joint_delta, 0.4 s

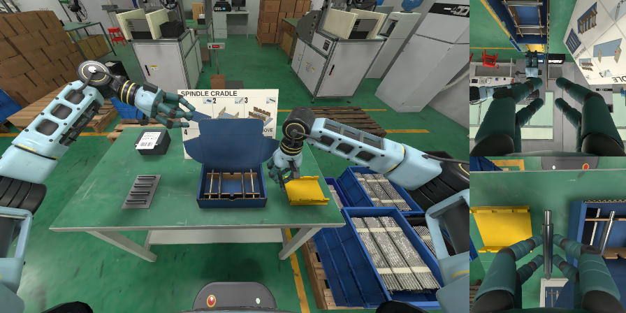R joints 77 45 -78 106 -99 96 149, 459 -163 100, 0 -1 -100, -1 100 -1, 10, tips 19 -13 130, 19 13 131, -19 13 131, -19 -13 130. L joints 70 48 -50 80 -54 80 31, 540 141 291, 1 -88 -47, 100 1 -1, 19, tips 19 20 131, 19 -16 131, -19 -15 131, -19 19 131. Torso joints 652. Base. Head 0 47. Camera 134 0 552, 68 0 -73, 0 -100 0

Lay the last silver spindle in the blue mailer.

R520296480403487509605490t500512495i500480491m500480491r500517492 L499501500501500499500499t500500499i500500500m500500500r500499499 B500500500
